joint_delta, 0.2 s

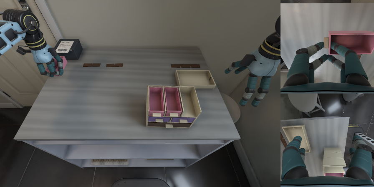R joints 88 75 -74 111 -86 103 39, 427 -344 178, 1 0 -100, -100 5 -1, 112, tips 19 -71 129, 19 71 129, -19 71 129, -19 -71 129. L joints 86 51 -83 66 -94 93 15, 567 376 106, -1 0 -100, 100 -1 -1, 8, tips 19 11 131, 19 -13 131, -19 -4 128, -19 6 129. Torso joints 626. Base. Head 0 53. Camera 128 0 528, 60 0 -80, 0 -100 0

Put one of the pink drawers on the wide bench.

Rt500500500i500501499m500500500r500500500 L493477496420491481446492t500486494i500523489m500515491r500485492 B500500500
